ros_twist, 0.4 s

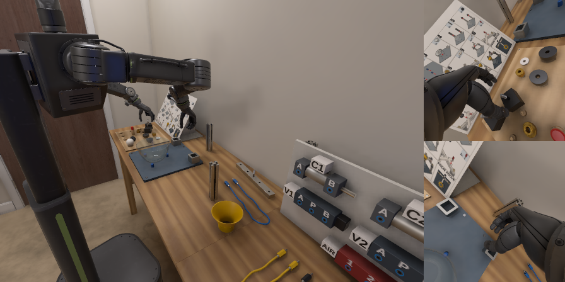R 511 -42 172, -30 5 -95, 95 -10 -31, 26, tips 13 20 105, 18 59 105, 4 59 105, -11 59 102, -23 61 92. L 525 381 89, 0 0 -100, -73 69 0, 60, tips 13 -3 105, 20 -76 106, 5 -76 106, -8 -34 55, -18 -33 50. Base. Camera -139 -853 590, 65 62 -44, 69 -72 2

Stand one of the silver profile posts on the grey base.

right_twist: {linear: {x: 0.215, y: -0.071, z: 0.047}, angular: {x: -0.04, y: -0.49, z: 0.32}}
right_gripper: {position: 0.026}
right_thumb: {thumb_x: 0.000, thumb_y: 0.000, thumb_z: 0.000}
right_index: {index_x: 0.000, index_y: 0.000, index_z: 0.000}
right_middle: {middle_x: 0.000, middle_y: 0.000, middle_z: 0.000}
right_ring: {ring_x: 0.000, ring_y: 0.000, ring_z: 0.000}
right_little: {little_x: 0.000, little_y: 0.000, little_z: 0.000}
left_twist: {linear: {x: 0.000, y: 0.000, z: 0.000}, angular: {x: 0.00, y: 0.00, z: 0.00}}
left_gripper: {position: 0.060}
left_thumb: {thumb_x: 0.000, thumb_y: 0.000, thumb_z: 0.000}
left_index: {index_x: 0.000, index_y: 0.000, index_z: 0.000}
left_middle: {middle_x: 0.000, middle_y: 0.000, middle_z: 0.000}
left_ring: {ring_x: 0.000, ring_y: 0.000, ring_z: 0.000}
left_little: {little_x: 0.000, little_y: 0.000, little_z: 0.000}
cmd_vel: {linear: {x: 0.000, y: 0.000}, angular: {z: 0.000}}
